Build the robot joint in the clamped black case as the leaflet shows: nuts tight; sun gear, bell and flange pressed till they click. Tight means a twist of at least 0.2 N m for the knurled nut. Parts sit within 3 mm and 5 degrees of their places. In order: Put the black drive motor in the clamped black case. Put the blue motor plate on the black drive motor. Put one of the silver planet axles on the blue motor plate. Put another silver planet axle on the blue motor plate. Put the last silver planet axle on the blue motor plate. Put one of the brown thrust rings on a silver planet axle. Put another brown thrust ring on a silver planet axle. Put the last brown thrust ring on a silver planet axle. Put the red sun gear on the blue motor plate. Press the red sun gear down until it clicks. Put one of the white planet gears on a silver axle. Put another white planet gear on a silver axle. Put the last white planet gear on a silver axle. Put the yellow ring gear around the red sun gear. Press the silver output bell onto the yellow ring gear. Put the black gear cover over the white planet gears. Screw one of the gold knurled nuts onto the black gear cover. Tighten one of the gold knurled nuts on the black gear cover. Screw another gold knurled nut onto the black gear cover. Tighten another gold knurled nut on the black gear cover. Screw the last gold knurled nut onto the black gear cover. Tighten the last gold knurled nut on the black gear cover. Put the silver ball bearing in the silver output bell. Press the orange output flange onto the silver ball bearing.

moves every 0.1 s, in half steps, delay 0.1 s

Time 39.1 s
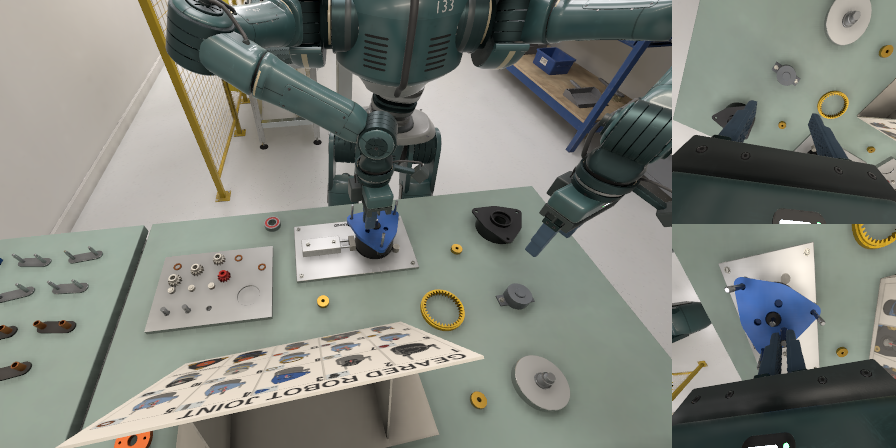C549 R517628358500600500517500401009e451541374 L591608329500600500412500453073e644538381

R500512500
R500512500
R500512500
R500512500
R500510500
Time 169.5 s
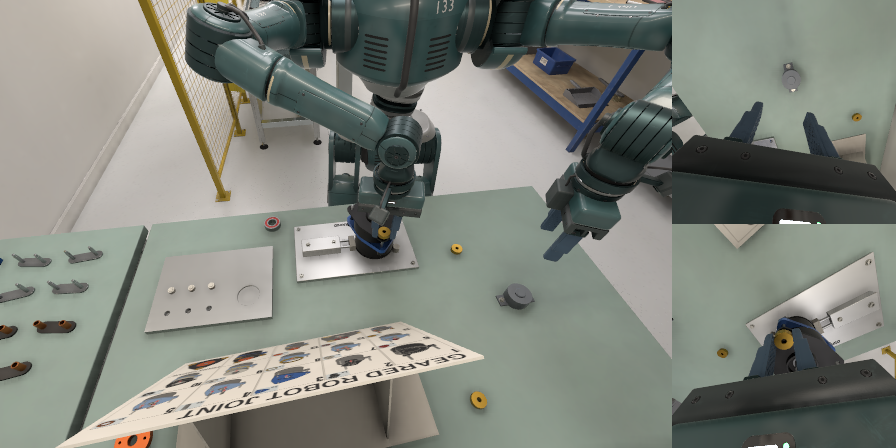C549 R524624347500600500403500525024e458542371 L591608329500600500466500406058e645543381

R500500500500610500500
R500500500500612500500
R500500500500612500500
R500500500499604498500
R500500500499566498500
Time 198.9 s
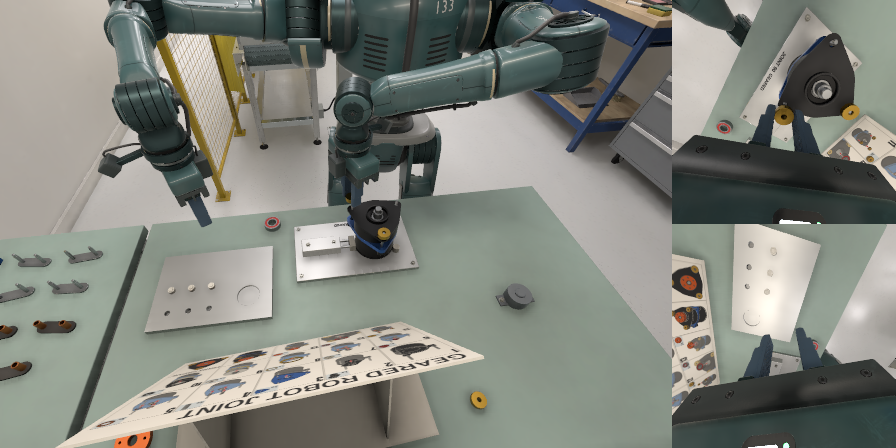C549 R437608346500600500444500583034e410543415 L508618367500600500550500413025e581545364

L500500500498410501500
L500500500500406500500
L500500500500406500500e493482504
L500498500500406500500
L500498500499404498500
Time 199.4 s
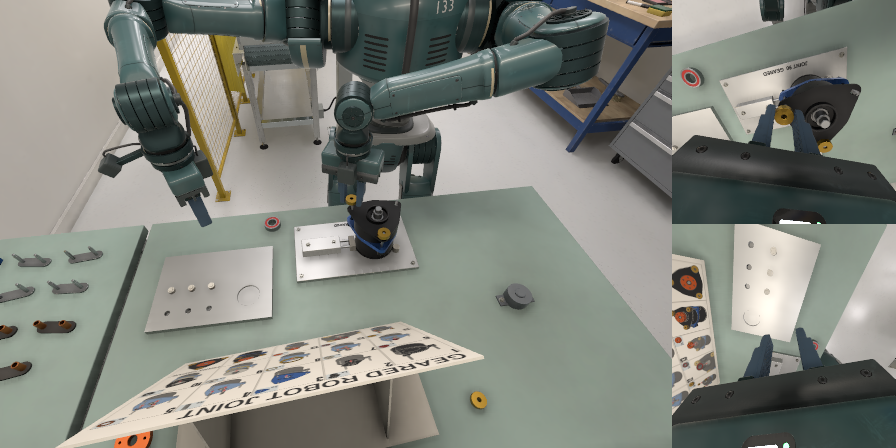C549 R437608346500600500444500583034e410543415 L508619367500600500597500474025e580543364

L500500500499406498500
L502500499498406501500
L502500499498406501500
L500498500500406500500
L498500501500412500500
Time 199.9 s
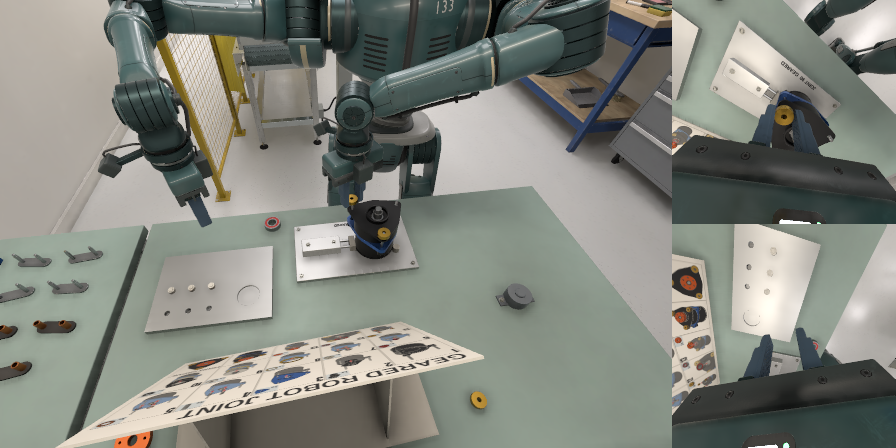C549 R437608346500600500444500583034e410543415 L508619367500600500581500558025e579539365

L500500500500444500500
L500500500500480500500
hold
L500500500
L500500500500500500500
L503502501
L506504501
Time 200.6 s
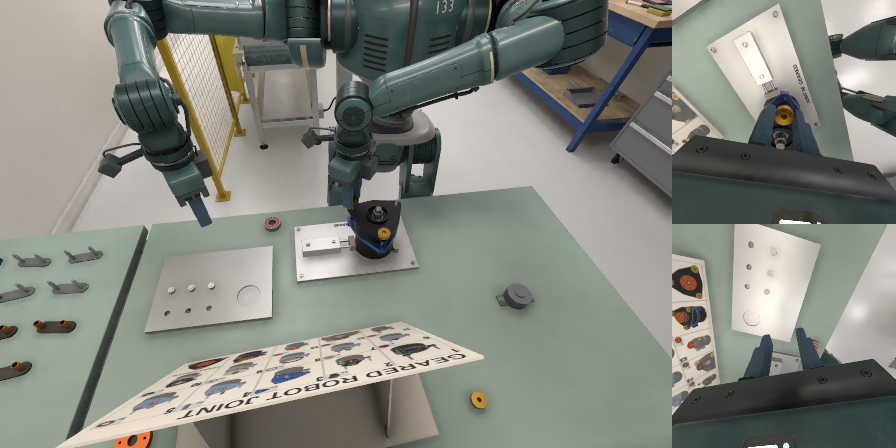C549 R437608346500600500444500583034e410543415 L508619367500600500550500587025e578537366

L504508499
L502510499
L500512500
L500512500
L500512500
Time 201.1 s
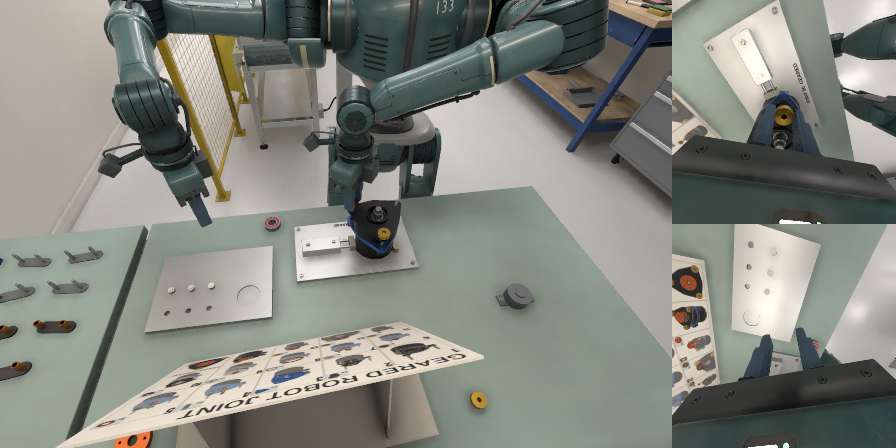C549 R437608346500600500444500583034e410543415 L508621367500600500550500587025e578538366

L500508500
L500504500
hold
hold
L500504500500544500500
L500504500500588500500
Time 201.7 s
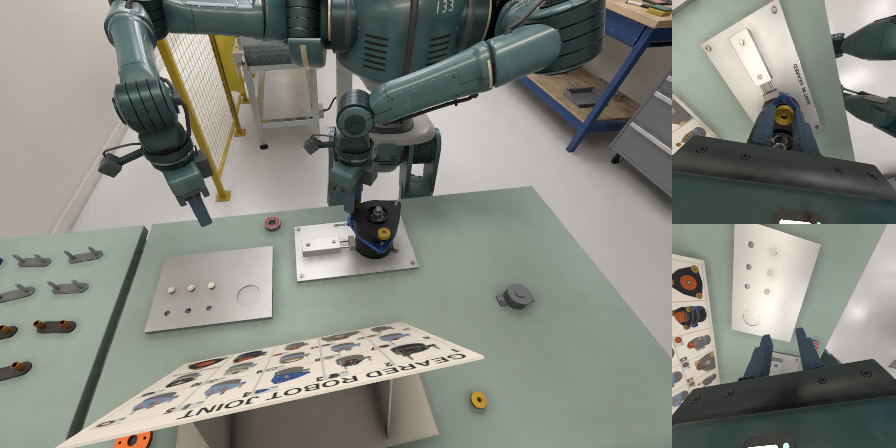C549 R437608346500600499444500583034e410543415 L508622367500600500553500585025e578539366

R500500500 L500504500502606499500
L500504500502608499500
L500504500502610499500
L500504500502610499500
L501504502502608499500
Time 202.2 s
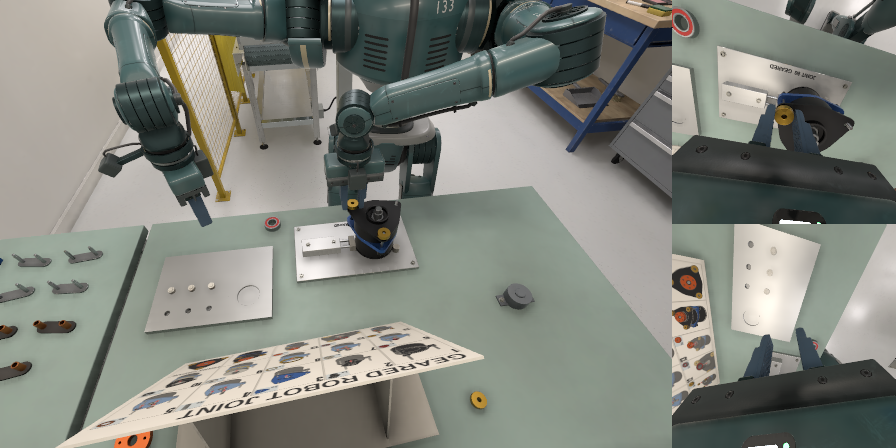C549 R437608346500600500444500583034e410543415 L508622367500600500600500504025e579543364

L501504502502610499500
L501504502502610499500
L501504502502610499500
L503504501502610499500
L503504501502608499500
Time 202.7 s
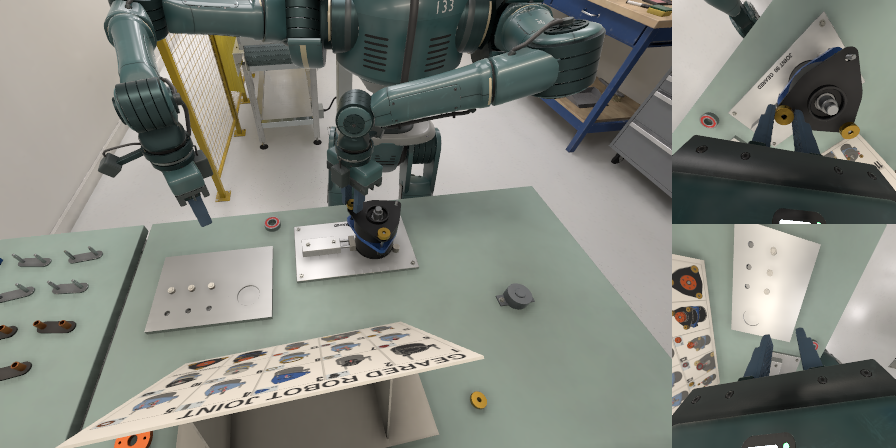C549 R437608346500600500444500583034e410543415 L508622367500600500557500418025e580546364

L503504501502606499500
L503504501502608499500
L503504501502610499500e502506499
L503504501502608499500
L503504501502608499500
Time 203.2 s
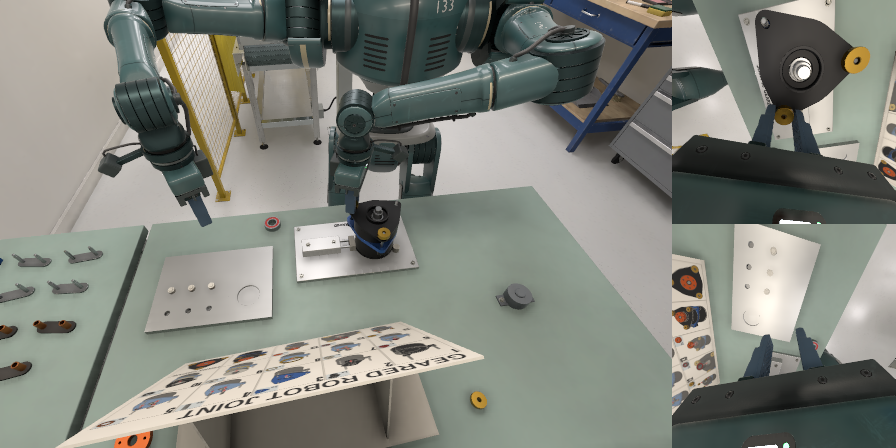C549 R437608346500600499444500583034e410543415 L508622367499600499462499408025e581549363

L503504501501610497500
L502504499502610496500
L502504499502608496500
L502504499502608499500
L502504499502610499500
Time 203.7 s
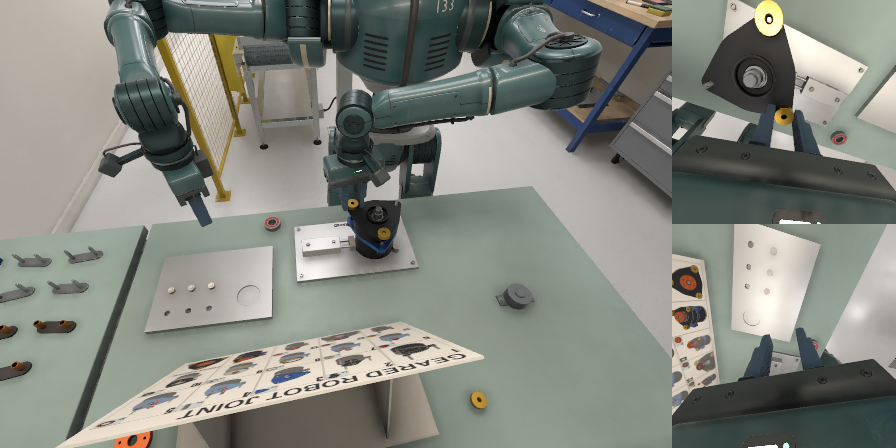C549 R437608346500600500444500583034e410543415 L508622367500600500402500482025e582551363

L502504499502608499500
L502504499502608499500
L502504499502608499500
L500504500502608499500
L500504500502608499500
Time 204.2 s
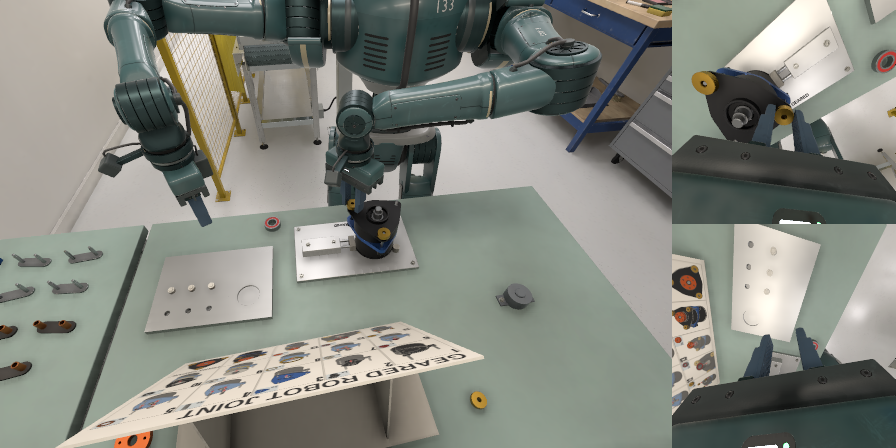C549 R437608346500600500444500583034e410543415 L508622367500600500432500573025e582553363

L500504500502602499500
L500502500500564500500
hold
hold
L500502500500502500500
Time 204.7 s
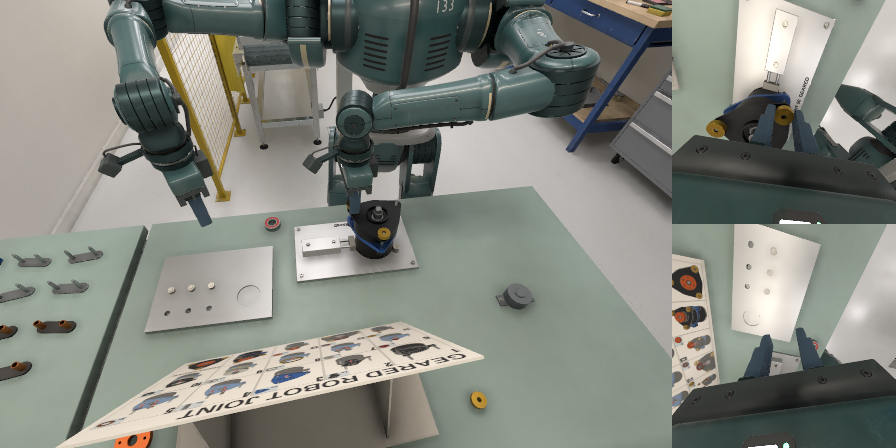C549 R437608346500600500444500583034e410543415 L508622367500600500483500599025e582554363

hold
hold
L500504500500454500510e498490501
L500504500500406500506
L500500500498390501500
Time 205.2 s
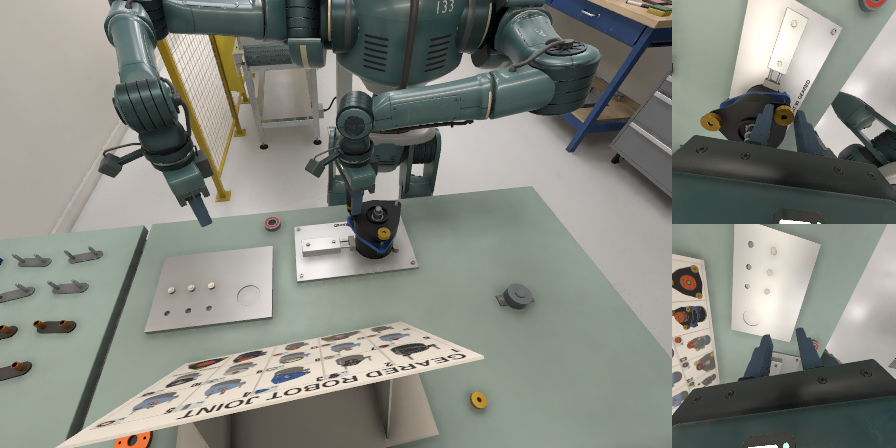C549 R437608346500600500444500583034e410543415 L508623367500600500462500592034e582553363

L500498500498388501500
L502500499500388500500
L500500500500388500500
L500500500500388500500
L500500500498390501500
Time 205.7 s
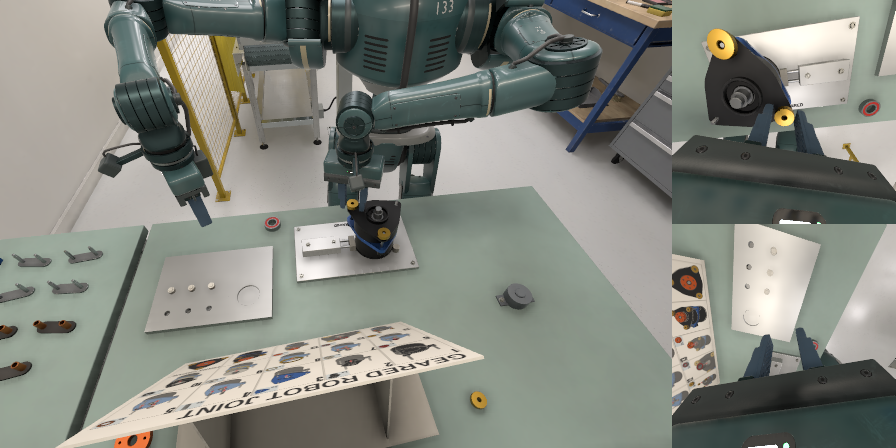C549 R437608346500600500444500583034e410543415 L508623367500600500400500503031e582551363

L502500499498390501500
L500500500500388500500
L500500500500388500500
L498500501500390500500
L500500500498388501500
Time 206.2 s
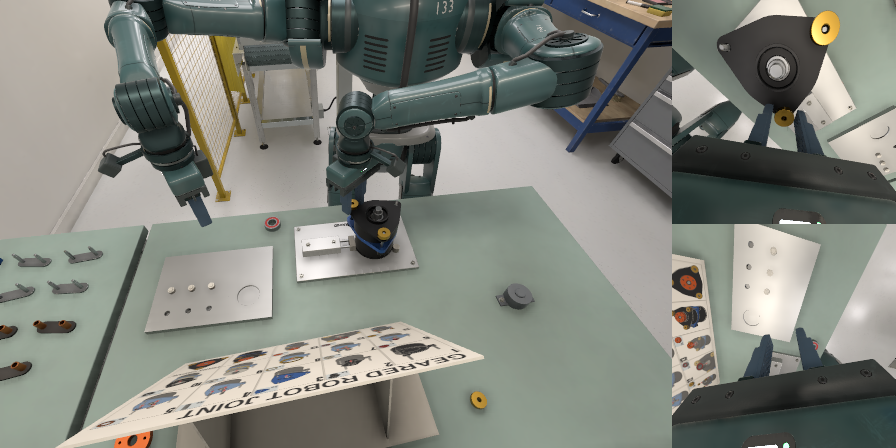C549 R437608346500600500444500583034e410543415 L508623367500600500438500421031e581550363

L500500500497388499500
L500500500499388498500e497484502
L500500500500390500500
L500500500498390501500
L500500500498388501500
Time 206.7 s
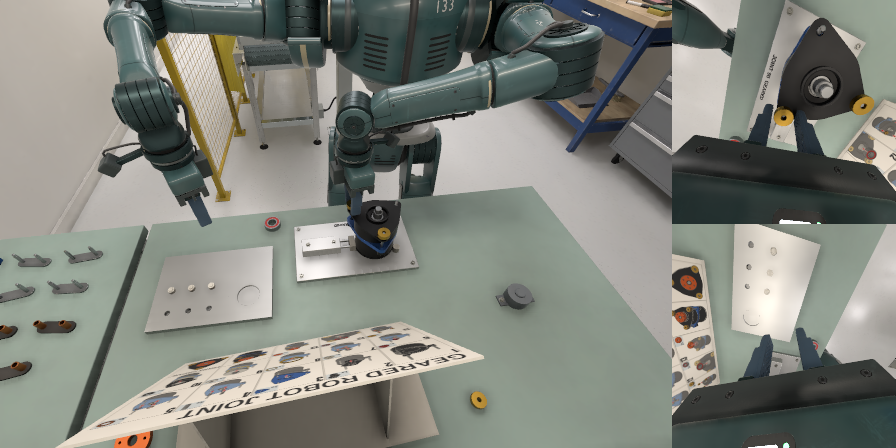C549 R437608346500600500444500583034e410543415 L508623367500600500536500407031e581547363

L500500500498388501500
L500500500500388500500
L500500500500390500500
L500498500500388500500
L500500500498386501500
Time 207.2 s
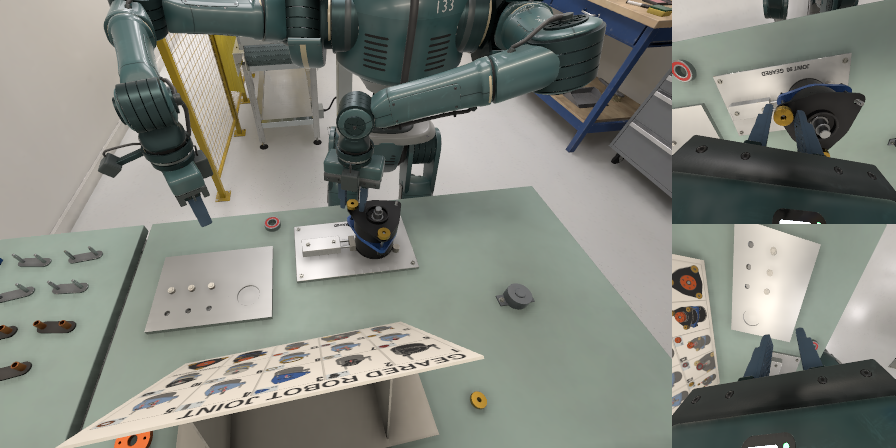C549 R437608346500600500444500583034e410543415 L508623367500600500600500495031e580545364

L500500500497402499484e492480506
L500500500500482500500
L500500500502564499500
L502500499502604499500
L502500499502612499500
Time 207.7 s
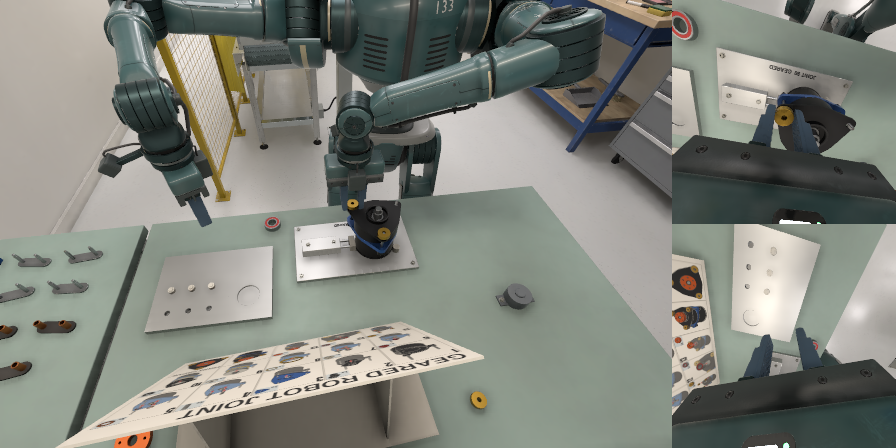C549 R437608346500600500444500583034e410543415 L508623367500600500600500502024e579543364

L502500499502612499500
L502500499500614500500
L500500500500612500500
L500500500500610500500
L500500500502612499500
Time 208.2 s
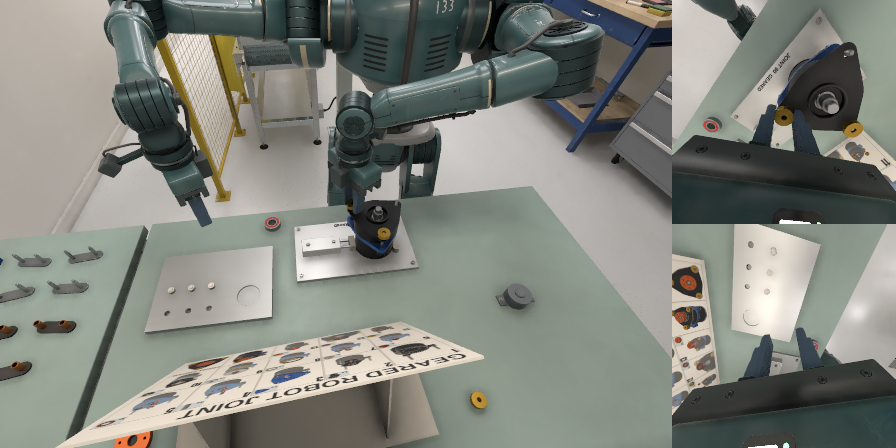C549 R437608346500600500444500583034e410543415 L508623367500600500552500414024e580547363

L500500500502612499500
L500500500502612499500
L500500500503612501500
L500500500503612501500
L500500500502612499500
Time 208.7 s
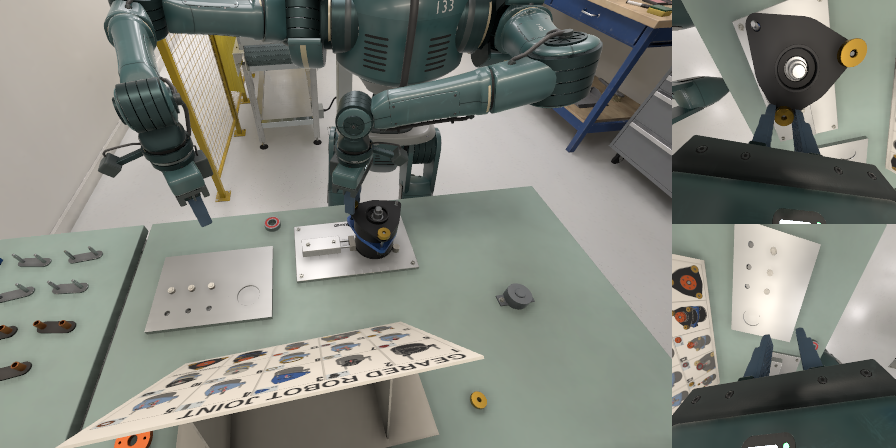C549 R437608346500600500444500583034e410543415 L508623367500600500452500412024e581550363

L500500500502610499500e500500500
L500500500502612499500
L501500502502612499500
L501500502502612499500
L501500502502612499500
